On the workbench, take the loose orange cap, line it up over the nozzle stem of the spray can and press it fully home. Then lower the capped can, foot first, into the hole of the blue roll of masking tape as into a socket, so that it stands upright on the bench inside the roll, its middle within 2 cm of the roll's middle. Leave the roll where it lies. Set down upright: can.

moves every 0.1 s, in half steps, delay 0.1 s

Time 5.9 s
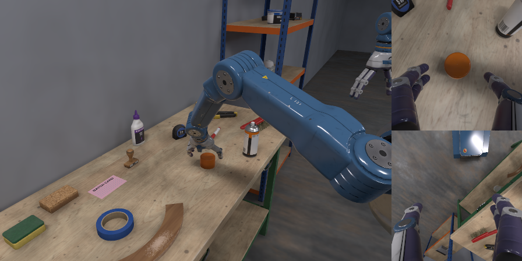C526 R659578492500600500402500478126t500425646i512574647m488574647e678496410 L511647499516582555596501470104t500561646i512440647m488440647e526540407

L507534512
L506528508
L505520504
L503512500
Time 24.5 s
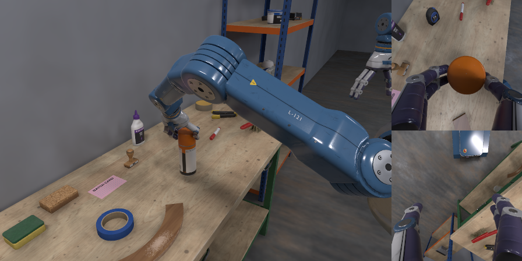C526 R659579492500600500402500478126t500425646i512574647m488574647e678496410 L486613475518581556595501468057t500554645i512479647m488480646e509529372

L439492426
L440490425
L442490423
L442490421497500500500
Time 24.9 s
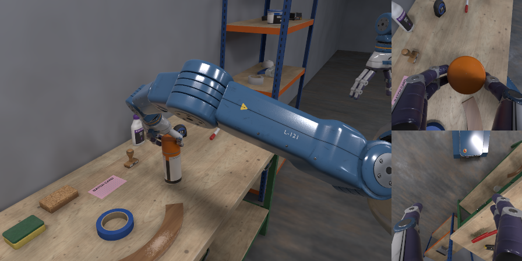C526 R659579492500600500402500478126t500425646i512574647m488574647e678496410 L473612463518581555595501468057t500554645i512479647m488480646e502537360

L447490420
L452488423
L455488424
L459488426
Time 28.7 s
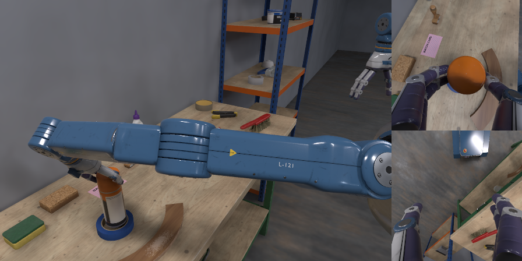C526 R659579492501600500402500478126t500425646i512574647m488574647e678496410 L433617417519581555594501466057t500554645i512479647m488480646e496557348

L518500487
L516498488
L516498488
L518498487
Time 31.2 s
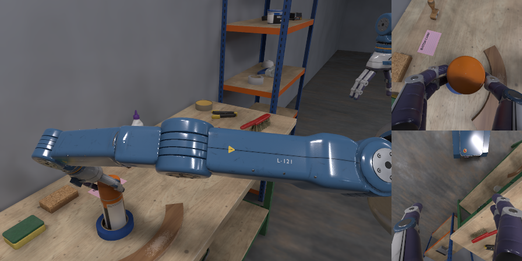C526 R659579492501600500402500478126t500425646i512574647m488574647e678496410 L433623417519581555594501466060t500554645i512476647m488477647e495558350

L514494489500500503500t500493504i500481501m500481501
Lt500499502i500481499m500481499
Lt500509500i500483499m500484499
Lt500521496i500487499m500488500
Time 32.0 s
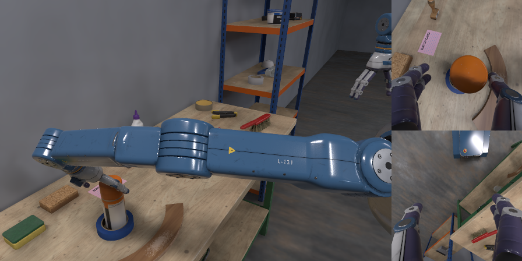C526 R659579492500600500402500478126t500425646i512574647m488574647e678496410 L433623417518582555594502466115t500572645i512439648m488441649e495558350

Lt500496503i500494499m500493499
Lt500494505i500493499m500492499
Lt500498502m500493499
L516488488t500500501i500495499m500494499
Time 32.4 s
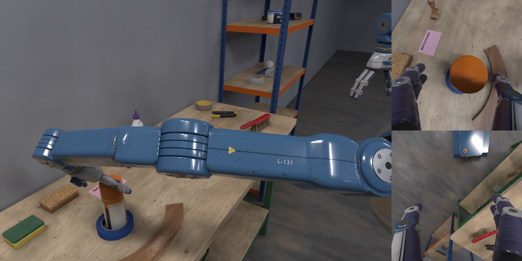C526 R659579492500600500402500478126t500425646i512574647m488574647e678496410 L433623417518582555594502466126t500576645i512431648m488432648e495558350

L516480488m500497499
L518470487
L518460487500502500500
L519450488
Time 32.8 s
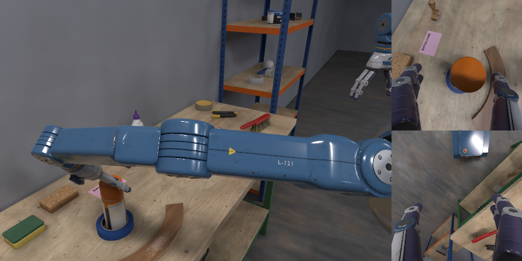C526 R659579492501600500402500478126t500425646i512574647m488574647e678496410 L433621417518582555594502466126t500576646i512427647m488426647e496558349

L522442493501502502500
L524438495501504502500
L526438498
L532442506500502500500
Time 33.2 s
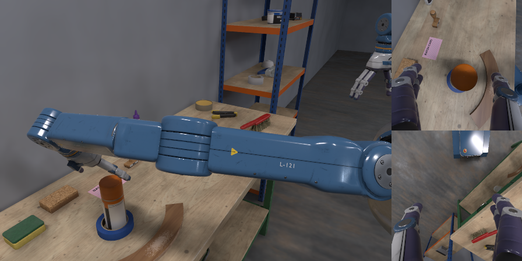C526 R659579492501600500402500478126t500425646i512574647m488574647e678496410 L434610418519582554593502464126t500576646i512426647m488426647e496555348

L538448511500502500500
L542456513500502500500
L545460516500504500500
L546464518
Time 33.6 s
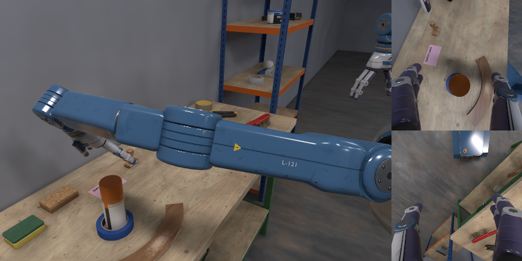C526 R659579492501600500402500478126t500425646i512574647m488574647e678496410 L439600423520582554593502462126t500576646i512426647m488426647e497550347

L544474515
L537482509500502500500
L528486501
L522492493
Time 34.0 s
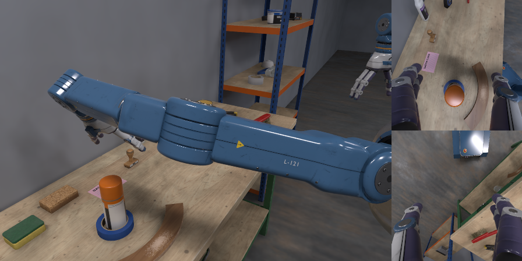C526 R659579492501600500402500478126t500425646i512574647m488574647e678496410 L445594429521582553592502460126t500576646i512426647m488426647e498547346

L516494488
L514496485
hold
hold
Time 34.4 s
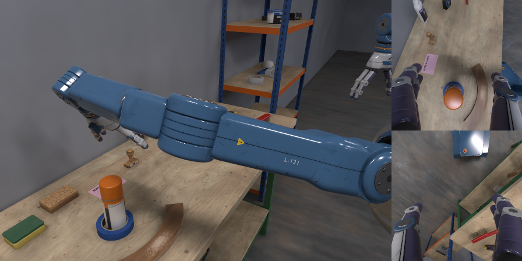C526 R659579492501600500402500478126t500425646i512574647m488574647e678496410 L446593431521582553592502460126t500576646i512426647m488426647e498546346

hold
hold
L514496482
hold
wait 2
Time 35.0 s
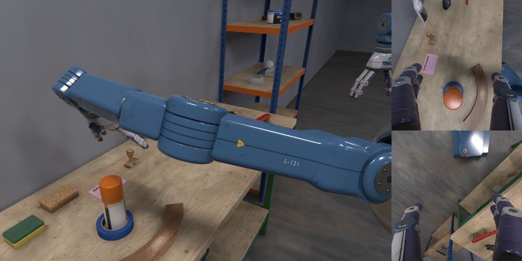C526 R659579492500600500402500478126t500425646i512574647m488574647e678496410 L446593431521582553592502460126t500576646i512426647m488426647e498546346

hold
hold
hold
hold
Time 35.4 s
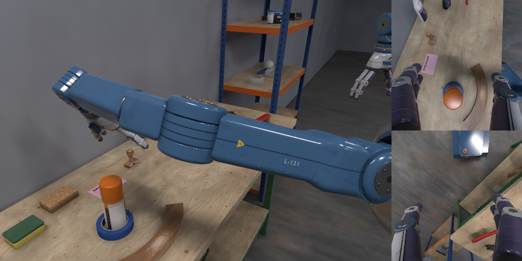C526 R659579492500600500402500478126t500425646i512574647m488574647e678496410 L446593431521582553592502460126t500576646i512426647m488426647e498546346

hold
hold
hold
hold
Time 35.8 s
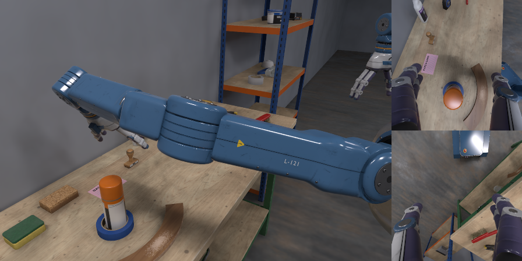C526 R659579492500600500402500478126t500425646i512574647m488574647e678496410 L446593431521582553592502460126t500576646i512426647m488426647e498546346

done
